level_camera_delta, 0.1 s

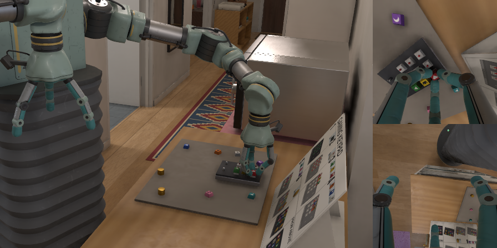R -263 371 893, 0 100 0, 65 0 76, 142, tips 0 -82 147, 71 41 147, -71 41 147. L 221 640 1204, 0 100 0, 93 0 -37, 13, tips 0 13 146, 12 -7 146, -14 -8 146. Base. Camera 690, 1 38 92, 100 -4 0

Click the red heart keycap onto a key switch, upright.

R500500500 L501498501500500500502t500502500i501499500m499499500 B500500500
